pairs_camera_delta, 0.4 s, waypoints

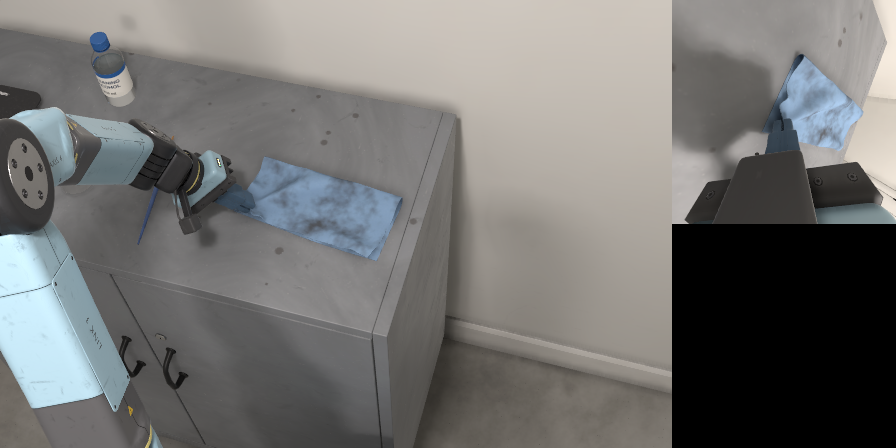R -151 -37 1491, 61 29 74, 74 -54 -40, 2. Camera 2132, -7 -55 -83

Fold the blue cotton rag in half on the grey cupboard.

position x=+6 y=-5 z=-3 grip=+20
